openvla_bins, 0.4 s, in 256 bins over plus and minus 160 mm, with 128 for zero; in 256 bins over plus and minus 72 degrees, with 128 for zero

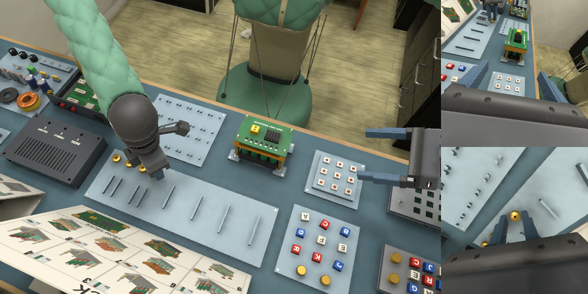R -155 54 753, 2 51 86, 55 71 -44, 29. L 301 13 642, -84 -8 53, 38 -80 48, 96. Base. Camera 698, -1 -52 -86

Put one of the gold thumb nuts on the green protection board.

127 133 132 128 128 128 66 128 128 128 128 128 128 223 128 128 128
